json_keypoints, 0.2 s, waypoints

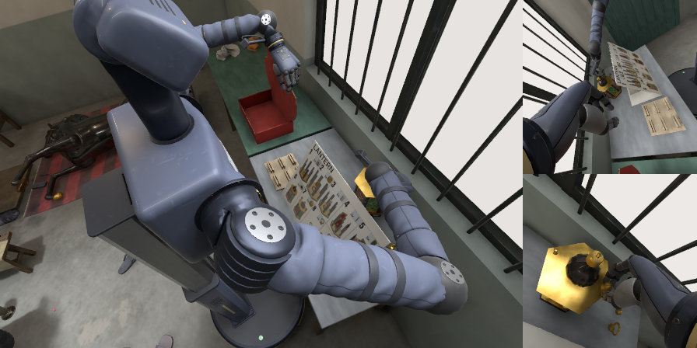R 575 -150 953, -1 1 -100, 99 -14 -1, 13, tips 14 33 124, 24 61 126, 6 61 125, -10 41 60, -21 40 55. L 471 296 1188, 0 -7 -100, -1 100 -7, 7, tips 16 -31 125, 16 -62 126, 7 -44 74, -10 -40 66, -21 -39 60. Base. Camera 52 -373 1733, 21 57 -79, 85 -51 -14
{"right": {"points": [576.0, -151.1, 1073.0, 558.8, -148.1, 953.1, 591.6, -152.8, 952.9], "thumb": [14.4, 32.7, 124.2], "index": [24.0, 60.7, 125.6], "middle": [6.5, 61.0, 125.4], "ring": [-10.2, 40.6, 60.4], "little": [-20.7, 39.8, 54.7]}, "left": {"points": [470.4, 304.4, 1307.5, 470.7, 309.6, 1186.9, 470.8, 282.9, 1188.7], "thumb": [15.5, -31.0, 124.6], "index": [15.9, -61.9, 125.8], "middle": [6.7, -43.7, 74.4], "ring": [-9.7, -40.0, 66.0], "little": [-21.5, -39.2, 59.5]}, "base": [0.0, 0.0, 0.000]}

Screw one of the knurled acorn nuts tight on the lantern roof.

{"right": {"points": [576.0, -150.2, 1074.0, 567.2, -145.0, 954.0, 584.3, -156.2, 954.0], "thumb": [16.6, 49.0, 118.8], "index": [22.1, 52.0, 122.8], "middle": [6.1, 53.0, 122.3], "ring": [-10.3, 40.6, 59.3], "little": [-20.7, 39.5, 53.4]}, "left": {"points": [470.5, 304.3, 1307.2, 470.8, 309.4, 1186.6, 471.0, 283.0, 1188.4], "thumb": [15.7, -30.1, 124.7], "index": [16.5, -62.7, 125.8], "middle": [6.6, -43.8, 73.7], "ring": [-9.8, -40.0, 65.6], "little": [-20.9, -39.4, 58.9]}}
